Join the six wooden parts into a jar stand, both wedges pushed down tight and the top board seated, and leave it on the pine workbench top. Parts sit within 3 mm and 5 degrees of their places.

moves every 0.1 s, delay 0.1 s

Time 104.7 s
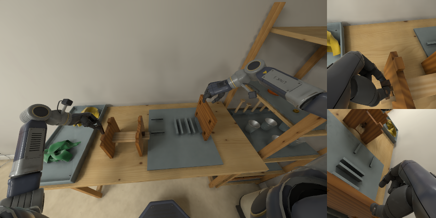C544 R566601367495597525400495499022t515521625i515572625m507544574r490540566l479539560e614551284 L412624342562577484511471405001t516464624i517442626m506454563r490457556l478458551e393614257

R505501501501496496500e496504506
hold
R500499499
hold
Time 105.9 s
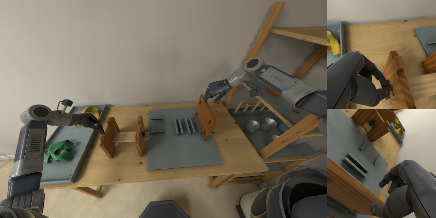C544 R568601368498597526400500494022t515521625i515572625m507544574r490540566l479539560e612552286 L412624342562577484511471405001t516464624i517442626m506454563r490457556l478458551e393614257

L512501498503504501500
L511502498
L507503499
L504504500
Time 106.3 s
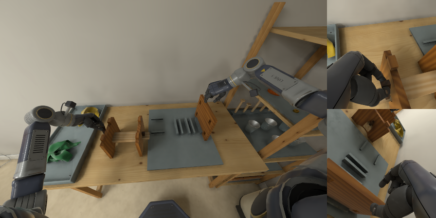C544 R567601368498597526400500494022t515521625i515572625m507544574r490540566l479539560e612552286 L416625341560578484508473404000t516464624i517442626m506454563r490457556l478458551e395615256

L501504502
L499503504
L499501505501500500500
L500500500505500501500e501502495
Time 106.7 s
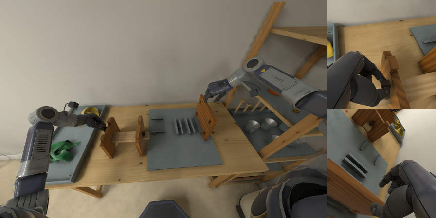C544 R568601368498597526400500494022t515521625i515572625m507544574r490540566l479539560e612552286 L416626343560578484508474404000t516464624i517442626m506454563r490457556l478458551e395616257

L501499494509500502500
L502500489512500502500
L502501488513500501500
L501501490512500501500
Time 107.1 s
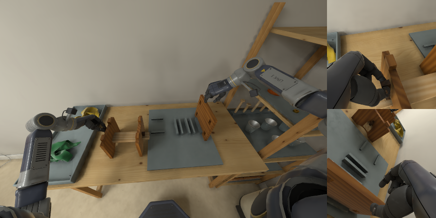C544 R568602368498597526400500494022t515521625i515572625m507544574r490540566l479539560e612552286 L417627341559581497509491401000t516464624i517442626m506454563r490457556l478458551e400622249

L501502491510500502500
L501504492508500502500
L501504494506500501500
hold
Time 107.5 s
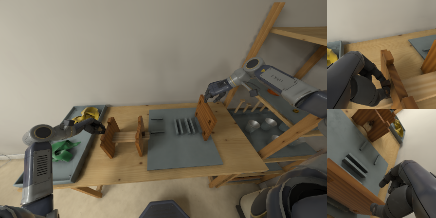C544 R567602368498597526400500494022t515521625i515572625m507544574r490540566l479539560e612552286 L417628338557582507509503400000t516464624i517442626m506454563r490457556l478458551e406627244

L500501498501501500500
hold
L500500499500500500500
hold
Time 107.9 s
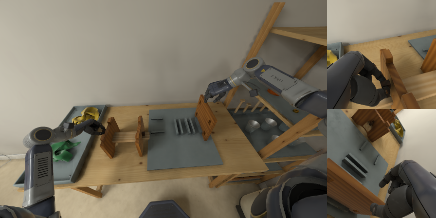C544 R567602368498597526400500494022t515521625i515572625m507544574r490540566l479539560e612552286 L417629338557582508508505400000t516464624i517442626m506454563r490457556l478458551e408628243

L501502500500501501500
L501505500
L501506500
L501506499
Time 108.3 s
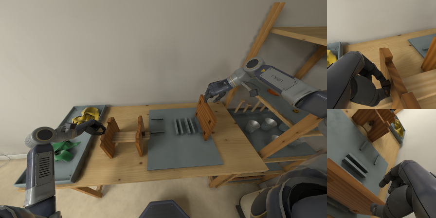C544 R567602368498597526400500494022t515521625i515572625m507544574r490540566l479539560e612552286 L417631338556583508507505400000t516464624i517442626m506454563r490457556l478458551e408628243

L500507499t501487496i502515494
L500508499500500499500
L501508499
L501507499
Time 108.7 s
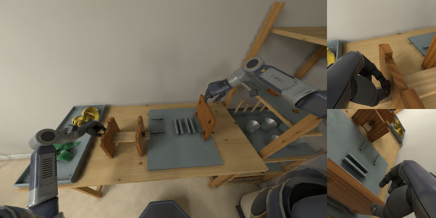C544 R567602368498597526400500494022t515521625i515572625m507544574r490540566l479539560e612552286 L418634338557582508507504400001t516464624i516443625m506454563r490457556l478458551e410629242

L500505499
L500504499
hold
hold
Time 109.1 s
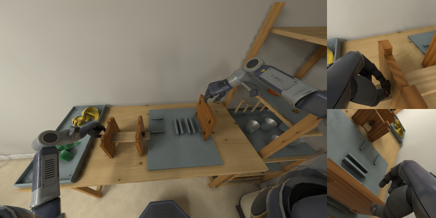C544 R567602368498597526400500494022t515521625i515572625m507544574r490540566l479539560e612552286 L418636338557582508507504400001t516465625i516443625m506454563r490457556l478458551e411630242

hold
L500500499
L500501499
hold
L500501499
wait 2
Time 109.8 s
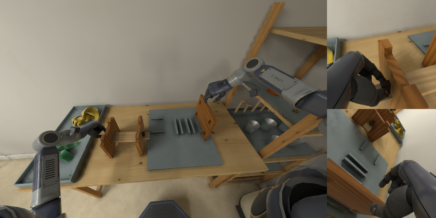C544 R567602368498597526400500494022t515521625i515572625m507544574r490540566l479539560e612552287 L418637338556582508507505400001t516465625i516443625m506454563r490457556l478458551e412630242

hold
L500501499
hold
L499501499
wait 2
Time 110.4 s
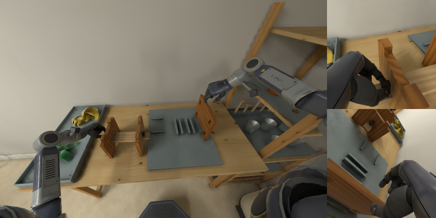C544 R567602368498597526400500494022t515521625i515572625m507544574r490540566l479539560e612552287 L418637338557582508507505400001t516465625i516443625m506454563r490457556l478458551e412630242

hold
Rt500497500i500505501m499500504r500500501
Rt500487501i501516501m499505522r500498513l501499505
Rt500475500i503526500m497527543r498507537l501501526
Rt500472498i505527498m497551544r496544553l497525546
Rt500479497i505517497m496549526r497561541l492555539
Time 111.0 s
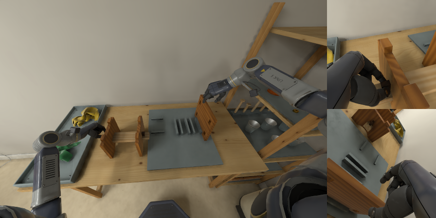C544 R567602368498597526400500494057t515503626i517594627m503557610r490541594l480537578e612552287 L418637338556582508507505400001t516465625i516443625m506454563r490457556l478458551e412630242

Ri503508498m501532507r498551516l492563514
Rm502518500r501524500l496536498
Rt500499500m502510500r501513498l500513495
Rl501506497
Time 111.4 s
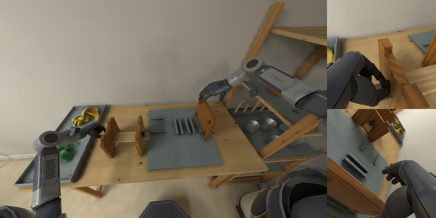C544 R567602368498597526400500494096t515488623i521606624m503601625r487599623l471599605e612552287 L418637338556582508507504400001t516465625i516443625m506454563r490457556l478458551e412630242

R499500499t500507502i500495502m500497500r500499499l501498501 Lt501488496i502512496
R499508499t500517502i500485502m500488500r500489499l500490504 L500500499t501495499i501505499
R499518499t500514501i500485501r500489500l500490504 Lt500501500i500499500
R500523499t500510500i500490500m500489500r500488500l500491503 Lt500502500i500498500
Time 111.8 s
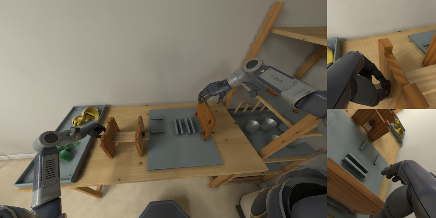C544 R567603369498597526400500494090t515495625i521600626m504601626r487600622l472597606e612552287 L418637338556582508507505400001t516465625i516442626m506454563r490457556l478458551e412630242

R500525498t500509499i500492499m500488500r500488500l500492501 Lt500503500i499497500
R500524498t500511500i500490500m500488500r500488500l500493501 L498494498t500504500i499497500
R499523497t500511500i500489500m500488500r500490500l500495500 L494485497t500510500i499490500m500502503r500502503l500502503e488493501
R498520497t500503500i500499500m500499500r500496500 L494476498t499511500i499489500m500501504r500501503l500501503
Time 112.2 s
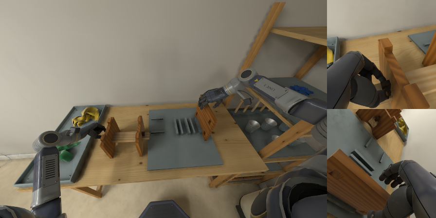C544 R567615368498597526400500494057t515511625i521583626m504584626r488583622l472584609e613559287 L417636338556582508507504400007t516469625i516439626m506455563r490457556l478458551e410629242

R498515498t500499500i500499500m500498500 L497470499t499508500m500501507r500502507l500501503
R499508499t500499500i500498500m500499500r500498500l500498500 L499466500m500500504l501502504
R500503500t500506499i500494499m500496499 L500464500r500500504
Rt500500499i500500499m500499500l500498500 L500466499m500500502r500500502l501501503
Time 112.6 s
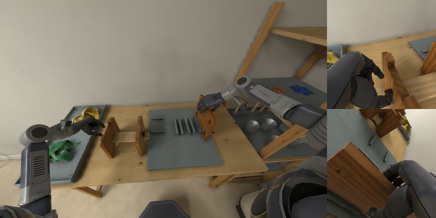C544 R567622368498597526400500494052t515513625i521579626m504580626r488579622l472581609e613562287 L416622338556582508507504400021t515478625i515428626m506456569r490459563l478460556e402624246

Rt500506500i500498500m500497500 L499472499r500500502
Rt500500501i500500501m500499500 L499483499m500500502l500500502e488490505
Rt500504500i500498500 L500493499m500500502
Rt500499500i501500500 Lm500500502l500500502
